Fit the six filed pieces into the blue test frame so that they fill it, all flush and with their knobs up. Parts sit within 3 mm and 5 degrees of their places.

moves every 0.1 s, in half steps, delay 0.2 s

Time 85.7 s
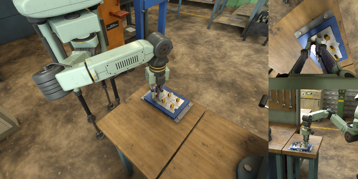C545 R516617358500600499596500527013e431567330

R497502500
hold
hold
hold
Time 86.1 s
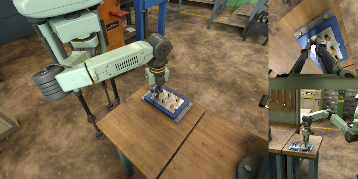C545 R516618358500600499596500527013e431567330

hold
hold
R500500500500500500515
R500500500500500500512
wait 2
R500496500
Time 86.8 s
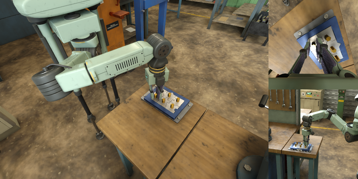C545 R516618358500600500596500527022e431567330

R500488500
R502476501
R500466503
R499456504500498500515
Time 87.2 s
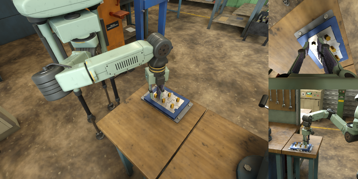C545 R516617358500600499596500527025e431567330

R497452507502494501500
R494448513500490500540
R491448521500486500540
R488450524500482500540
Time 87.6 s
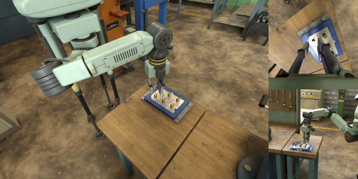C545 R516607359500600500596500529031e431563332

R487454526500478500540e501478508
R487460526502478501540
R488466524502480501540
R489474520500484500540
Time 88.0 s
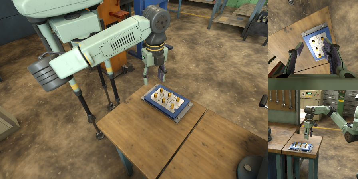C545 R513597364501600500591499541067e431559333

R492480517500486500536
R494486511499490502500
R496492505500494500500
R497496503
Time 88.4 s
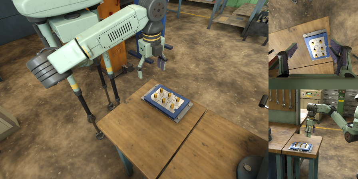C545 R511590369501600500585499553102e432557334

hold
hold
hold
hold
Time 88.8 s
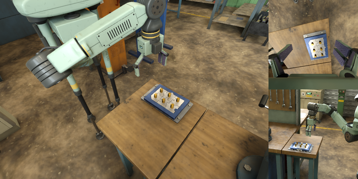C545 R510589369501600500583499555120e432556334

hold
hold
hold
hold
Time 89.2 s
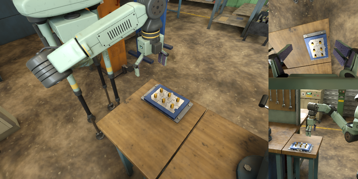C545 R510589369501600500583499555120e432556334

hold
hold
hold
hold
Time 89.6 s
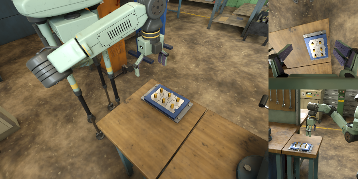C545 R510589369501600500583499555120e432556334

done
